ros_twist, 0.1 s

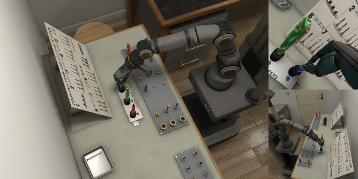R 562 -94 952, 0 -1 -100, 100 0 0, 0, tips 13 30 104, 14 46 106, 6 37 57. Base. Camera 776 476 2148, -19 -39 -90, -92 38 3

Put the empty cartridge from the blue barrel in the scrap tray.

twist: {linear: {x: 0.000, y: 0.000, z: 0.025}, angular: {x: 0.00, y: 0.00, z: 0.00}}
gripper: {position: 0.000}
thumb: {thumb_x: 0.000, thumb_y: 0.000, thumb_z: 0.000}
index: {index_x: 0.000, index_y: 0.000, index_z: 0.000}
middle: {middle_x: 0.000, middle_y: 0.000, middle_z: 0.000}
cmd_vel: {linear: {x: 0.000, y: 0.000}, angular: {z: 0.00}}
